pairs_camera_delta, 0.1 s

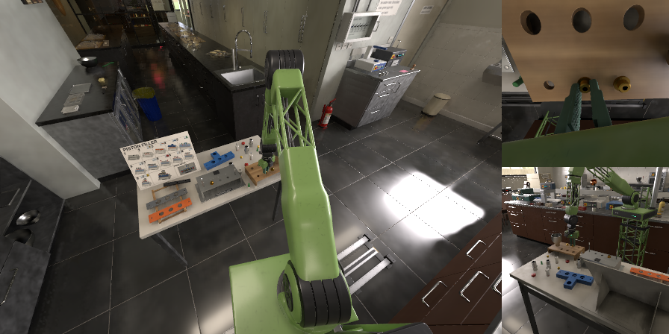R 104 39 1184, 0 70 72, 74 -48 47, 16. Base. Camera 938, 0 -69 -72

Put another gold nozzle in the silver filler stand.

position x=+0 y=-5 z=-5 grip=-9 | base forward=+0 left=+0 turn_left=+0.0
